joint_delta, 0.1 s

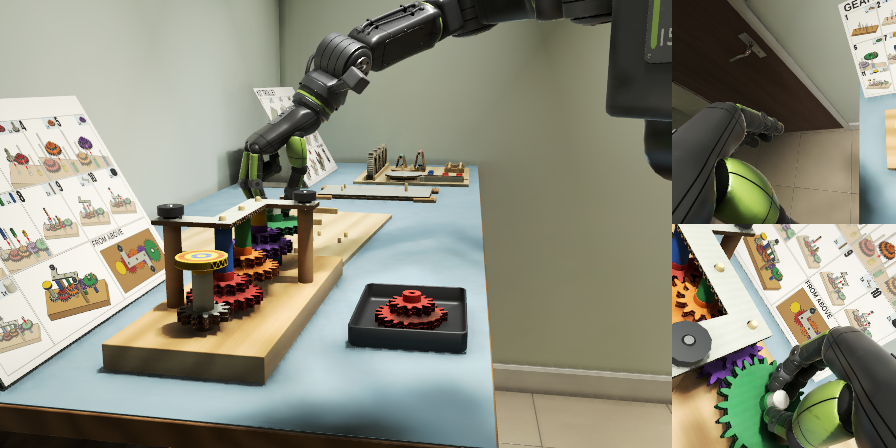R joints 79 95 -98 118 57 -41 39, 399 -433 939, 0 0 -100, 100 -3 0, 12, tips 16 35 124, 24 61 125, 6 62 125, -10 43 56, -22 42 51. L joints 108 6 -64 95 72 -115 81, 425 -45 1272, 0 0 -100, -100 0 0, 96, tips 15 12 123, 21 -106 124, 4 -106 125, -13 -107 122, -28 -104 102. Torso joints 472. Base. Camera 665 493 1108, -35 -91 -20, -93 36 0

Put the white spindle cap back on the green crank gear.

R501498502500503497499508t500495500i499505500m500505500r500500500l501499501 B500500500
